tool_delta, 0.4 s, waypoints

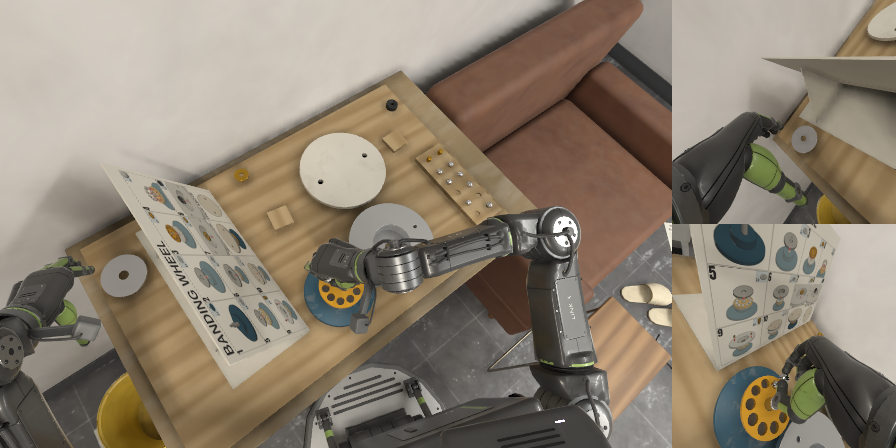R 44 785 225, 0 100 1, -90 -1 44, 3, tips 18 33 107, 18 58 109, 7 45 63, -10 43 56, -22 42 51. L -362 685 147, 1 100 1, 22 0 -98, 96, tips 15 12 123, 21 -106 124, 4 -106 125, -13 -107 122, -28 -104 102. Base. Camera 904, 7 91 41, 100 -8 0

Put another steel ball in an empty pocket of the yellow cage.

R503501538500500500497t501511493i503486491m500500500r500500500l500500500 L501499500500500500500 B500500500
